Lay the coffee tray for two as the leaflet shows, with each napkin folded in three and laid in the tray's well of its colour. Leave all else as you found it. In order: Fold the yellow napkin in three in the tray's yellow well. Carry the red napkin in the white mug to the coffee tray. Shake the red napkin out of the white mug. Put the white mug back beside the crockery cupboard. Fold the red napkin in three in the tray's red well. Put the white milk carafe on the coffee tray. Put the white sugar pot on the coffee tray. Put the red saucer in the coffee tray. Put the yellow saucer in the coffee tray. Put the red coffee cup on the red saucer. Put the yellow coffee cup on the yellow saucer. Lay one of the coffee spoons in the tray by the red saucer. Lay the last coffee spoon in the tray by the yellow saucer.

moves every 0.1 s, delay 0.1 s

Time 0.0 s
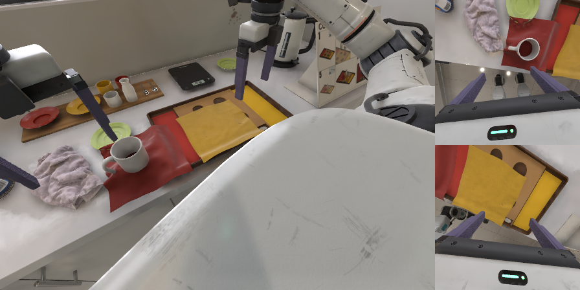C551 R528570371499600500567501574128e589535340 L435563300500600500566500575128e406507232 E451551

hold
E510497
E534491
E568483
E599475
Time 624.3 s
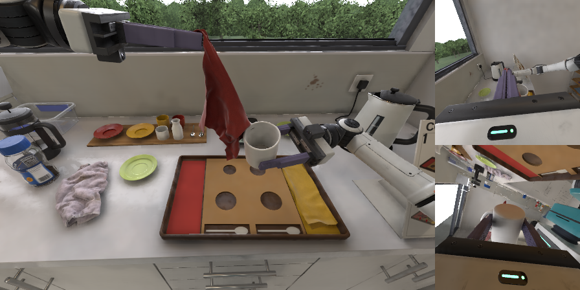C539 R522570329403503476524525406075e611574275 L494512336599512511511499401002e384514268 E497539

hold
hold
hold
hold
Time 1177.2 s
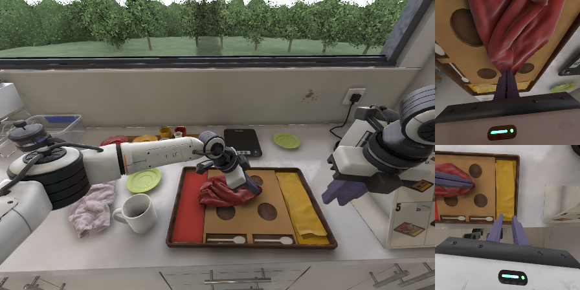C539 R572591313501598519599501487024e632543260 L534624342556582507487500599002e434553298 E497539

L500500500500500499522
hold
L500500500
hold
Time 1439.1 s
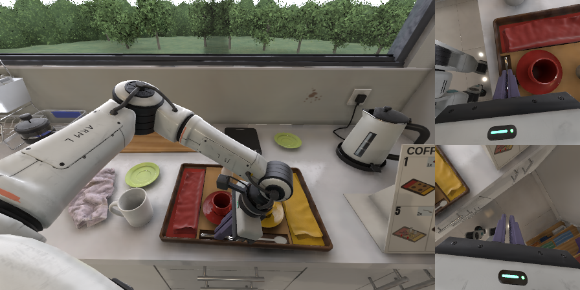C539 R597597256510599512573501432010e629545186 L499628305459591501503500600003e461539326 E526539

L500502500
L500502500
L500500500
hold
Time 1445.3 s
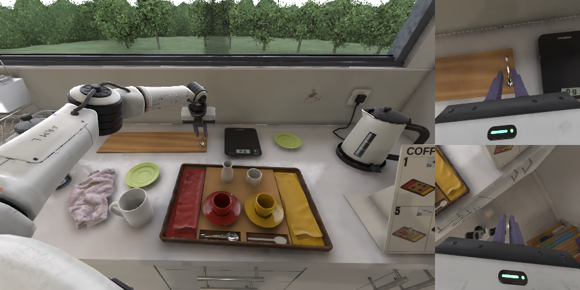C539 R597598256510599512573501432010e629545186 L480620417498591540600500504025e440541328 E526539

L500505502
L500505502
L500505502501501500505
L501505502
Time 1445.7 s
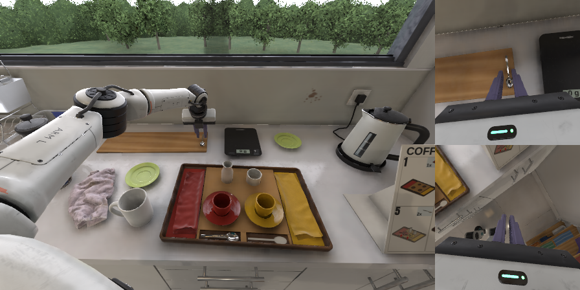C539 R597598256510599512573501432010e629545186 L480622418498591541600500503020e441543328 E526539

L500506502
L501505502
L501505503
L500505503
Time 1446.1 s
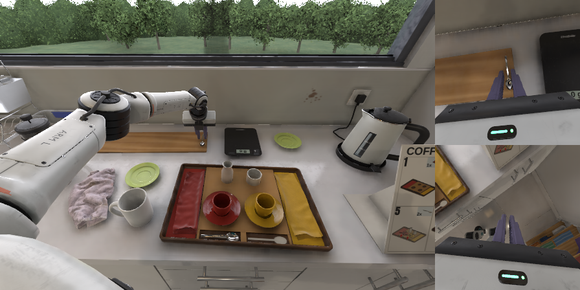C539 R597598256510599512573501432010e629545186 L480624419499591541600500503020e443544328 E526539

L500505502
L501505502
L501505502
L501504502
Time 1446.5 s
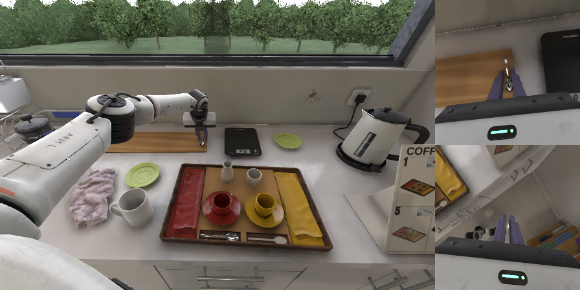C539 R597598256510599512573501432010e629545186 L480626420499591541600500503020e445546328 E526539

L500504502500501500500
hold
hold
L501500500
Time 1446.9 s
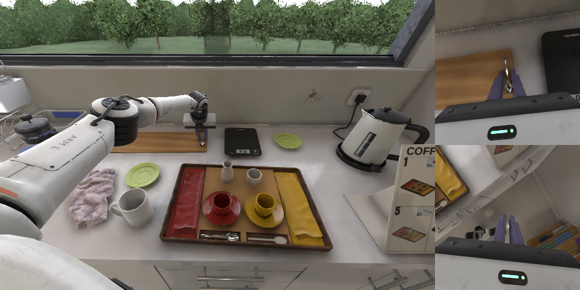C539 R597598256510599512573501432010e629545186 L480627420499591541600500502020e446547328 E526539

hold
L500500500500500500494
hold
hold
hold
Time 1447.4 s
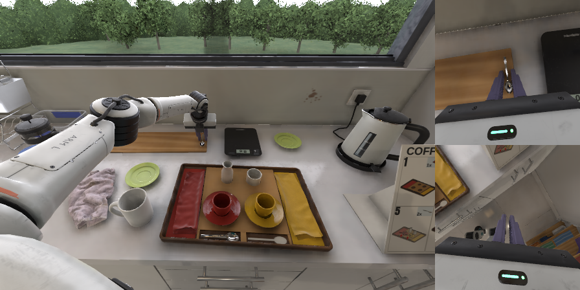C539 R597598256510599512573501432010e629545186 L480627420499591541600500502014e446547328 E526539

L500500500500500500495
hold
L500500500500500500497
hold
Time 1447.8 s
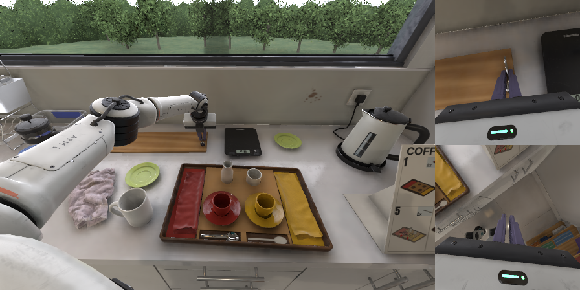C539 R597598256510599512573501432010e629545186 L480627421499591541600500502004e446547328 E526539

hold
hold
L500501500500500500497
hold
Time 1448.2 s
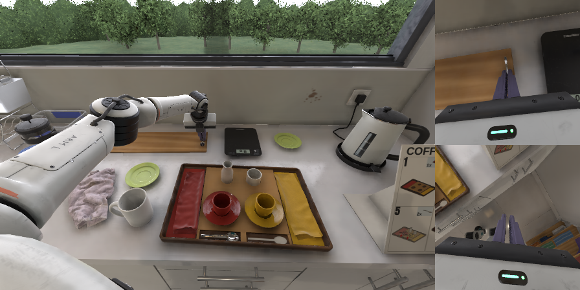C539 R597598256510599512573501432010e629545186 L480627421499591541600500502003e446547328 E526539

hold
L500501500500500500504
hold
L500498500
L500495500
L500488499
L500482498
L500478496500499500500
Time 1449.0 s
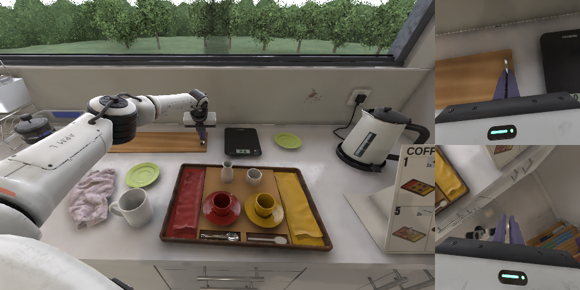C539 R597598256510599512573501432010e629545186 L480624420499591541600500502003e443544328 E526539

L501476492
L503474486499497500500
L504473481499494500500
L504473478500493500500
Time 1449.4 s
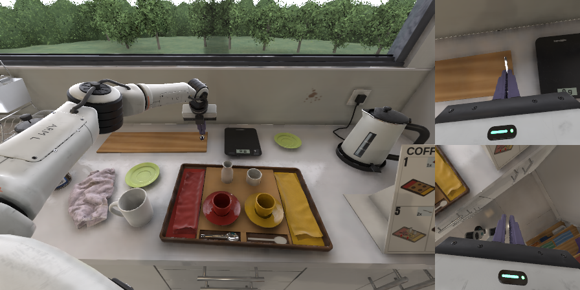C539 R597598256510599512573501432010e629545186 L481613415498591541600500506003e437536328 E526539

L505473476500493500500
L507476473499492500500
L509480469499490500500
L512486465499488500500
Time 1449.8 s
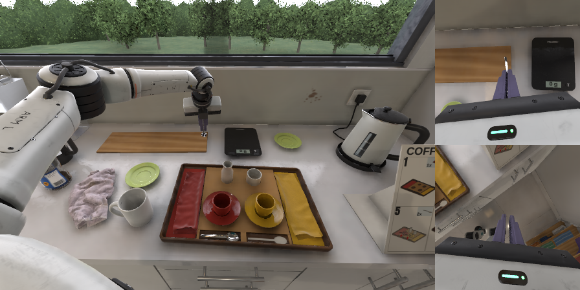C539 R597598256510599512573501432010e629545186 L484602404493591541598500518003e433529327 E526539

L515491462499485500500
L516494460499484500500e513487499
L517496459499484501500
L517496458499483500500
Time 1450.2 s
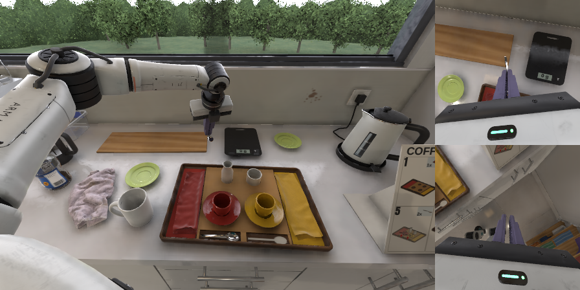C539 R597598256510599512573501432010e629546186 L490598388484591538592500539003e437523326 E526539

L518495458499483500500
L517495458499484500500
L517496458500484500500
L517497458500483500500
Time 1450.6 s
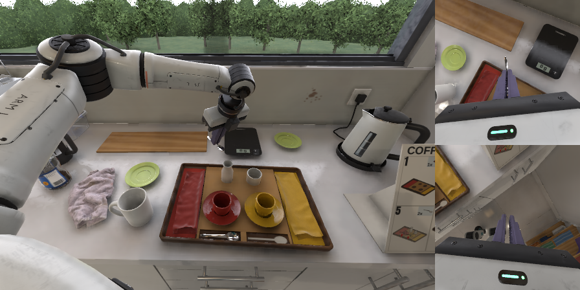C539 R597597256510599512573501432010e629545186 L498595369475591533580500560003e445520326 E526539

L518497459499483500500
L519499460499484500500
L520501460499485500500
L521503460499485500500
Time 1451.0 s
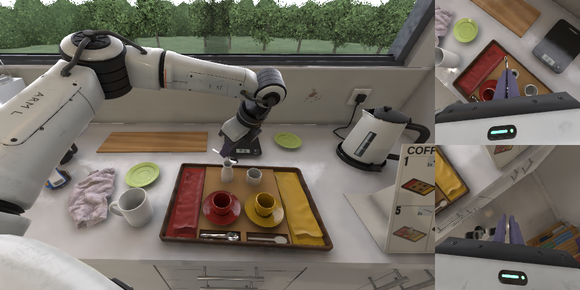C539 R597597256510599512573501432010e629545186 L506594351468591525562500578003e456519325 E526539

L521505461500485500500
L521505462500486500500
L521504463500486500500
L521505463500486500500
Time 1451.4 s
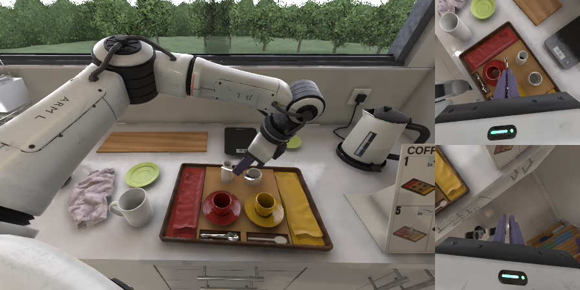C539 R597597256510599512573501432010e629545186 L515596334463591518544500590003e469521322 E526539

L522506463499486500500e529495487
L522506463499486500500e528492485
L521506464500486499500
L518509468500487499500
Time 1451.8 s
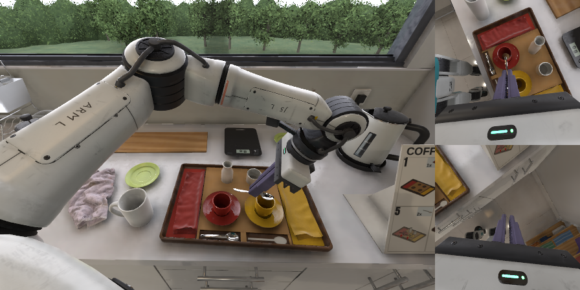C539 R597598256510599512573501432010e629545186 L525599317460591509523501597003e481521316 E526539

L515512475500489500500
L511516482500492500500
L507520488500496499500
L505522493500497499500
